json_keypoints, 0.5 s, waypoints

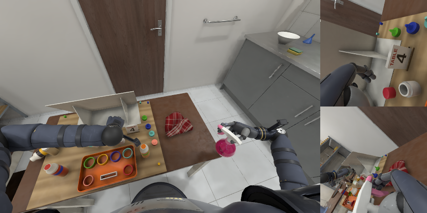R 341 -344 191, -39 92 -9, 92 38 -11, 52, tips 15 15 124, 23 78 125, 6 86 125, -10 43 56, -22 42 51. L 440 207 146, 10 52 -85, -97 24 3, 75, tips 15 -1 125, 23 -91 125, 6 -91 125, -10 -40 66, -22 -39 59. Base. Camera 127 -7 702, 63 -6 -77, -9 -100 0
{"right": {"points": [387.4, -453.9, 201.2, 307.6, -357.5, 194.5, 373.8, -330.1, 186.8], "thumb": [14.6, 14.9, 124.2], "index": [23.4, 77.9, 125.3], "middle": [5.6, 85.9, 124.9], "ring": [-10.0, 42.6, 55.6], "little": [-21.8, 41.9, 50.6]}, "left": {"points": [427.9, 144.7, 248.2, 393.5, 218.0, 147.8, 485.5, 195.5, 144.6], "thumb": [15.1, -1.3, 124.6], "index": [23.4, -90.8, 125.4], "middle": [6.1, -91.2, 125.5], "ring": [-9.9, -40.1, 65.9], "little": [-21.6, -39.0, 59.5]}, "base": [0.0, 0.0, 0.000]}

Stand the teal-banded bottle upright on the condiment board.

{"right": {"points": [387.2, -452.9, 200.8, 314.1, -353.8, 193.2, 366.9, -332.0, 187.0], "thumb": [16.7, 24.7, 123.2], "index": [22.8, 70.5, 124.4], "middle": [5.4, 81.8, 125.2], "ring": [-10.3, 42.6, 55.6], "little": [-21.4, 41.8, 50.6]}, "left": {"points": [419.5, 229.9, 206.7, 387.2, 313.1, 116.4, 469.8, 303.2, 116.1], "thumb": [15.1, -9.4, 124.6], "index": [23.4, -85.3, 125.4], "middle": [6.0, -84.9, 125.4], "ring": [-9.9, -40.2, 65.8], "little": [-21.4, -39.0, 58.7]}}
